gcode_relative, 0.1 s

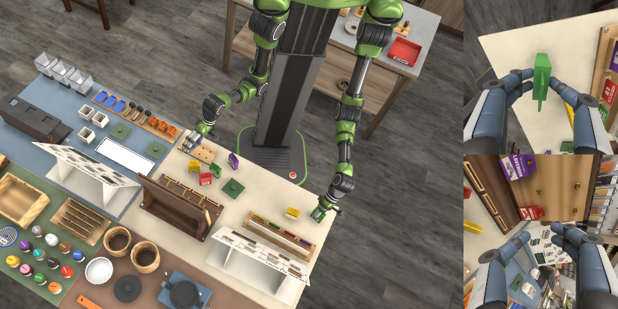R 446 -523 1059, 66 -56 -50, 38 -32 87, 32, tips 0 -25 145, 12 23 146, -12 24 147. L 651 95 875, 0 0 -100, 73 -68 0, 20, tips 0 19 145, 12 -18 147, -12 -18 147. Base. Camera 1331 -445 2602, -49 6 -87, -1 100 8

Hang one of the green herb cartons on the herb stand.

T1 G91 G1 X0.0 Y0.0 Z0.0 A0.0 B0.0 C0.0 S31.8
T2 G91 G1 X-0.1 Y-0.4 Z17.0 A0.0 B0.0 C0.0 S24.0
